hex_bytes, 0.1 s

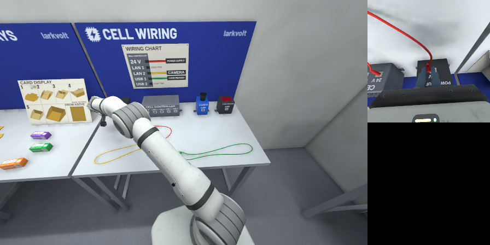R -448 570 689, -3 80 59, -100 1 -7, 10. Base. Head -16 43. Camera 654, 0 68 73, 100 0 0

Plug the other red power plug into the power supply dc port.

7F181D855800800800FFF800800800800800
